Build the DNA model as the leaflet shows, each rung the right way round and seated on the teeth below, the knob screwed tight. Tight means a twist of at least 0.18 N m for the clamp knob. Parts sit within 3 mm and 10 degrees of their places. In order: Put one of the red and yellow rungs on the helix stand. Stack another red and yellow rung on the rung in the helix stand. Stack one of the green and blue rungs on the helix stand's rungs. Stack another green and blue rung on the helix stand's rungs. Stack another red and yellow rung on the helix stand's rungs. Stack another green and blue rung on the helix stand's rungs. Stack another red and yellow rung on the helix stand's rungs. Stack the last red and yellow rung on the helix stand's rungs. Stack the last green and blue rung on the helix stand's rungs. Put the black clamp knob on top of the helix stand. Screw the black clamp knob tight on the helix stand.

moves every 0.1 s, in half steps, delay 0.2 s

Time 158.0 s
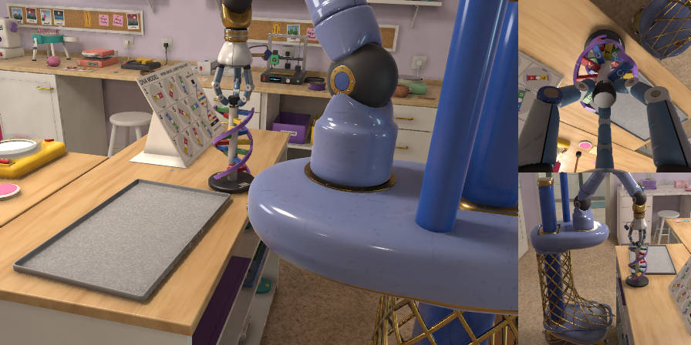C522 R480564535499600499490499400029t500476647i519510647m480511647e506461468

R500500500500554500500t500520491i479488487m521488487
R500500500500580500500t500525487i471484480m527483481
R497500499500596500500
R498500501500602500500
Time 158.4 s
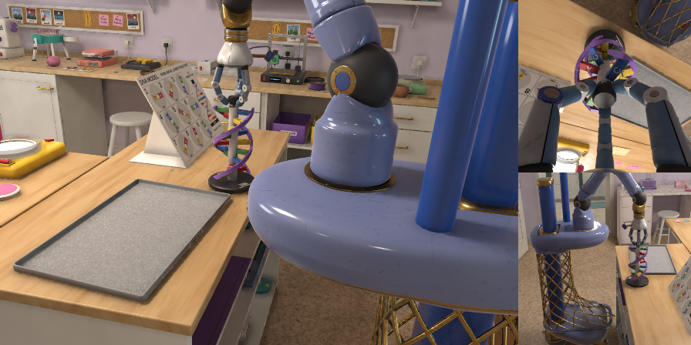C522 R480564535499600499454499411025t500479646i517510646m482511646e503462467

R498500501500602500500m525484483
R498500501500604500500e470510487
R498500501498604501500
R498500501500604500500
